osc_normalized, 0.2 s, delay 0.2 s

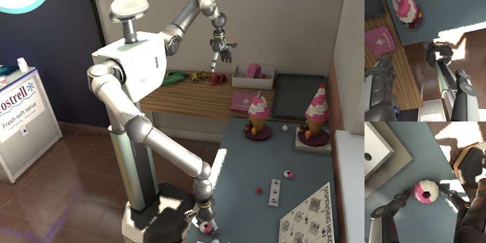R 616 -305 797, -1 1 -100, -96 27 1, 62, tips 0 -41 144, 23 102 129, 0 38 146, -23 98 133. L 347 321 1244, 0 0 -100, 0 -100 0, 126, tips 0 76 145, 23 -74 147, 0 -74 147, -23 -74 147. Base. Camera 1101 -985 1902, -52 65 -55, 81 57 -10

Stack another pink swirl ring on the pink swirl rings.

[0.001, -0.002, 0.008, 0.000, 0.000, 0.000, 0.41, 0.000, 0.054, -0.005, 0.000, -0.037, 0.032, 0.000, -0.075, -0.012, 0.000, -0.029, 0.028, 0.000, 0.000, 0.000, 0.000, 0.000, 0.000, -1.00, 0.000, 0.000, 0.000, 0.000, 0.000, 0.000, 0.000, 0.000, 0.000, 0.000, 0.000, 0.000, 0.000, 0.000, 0.000]
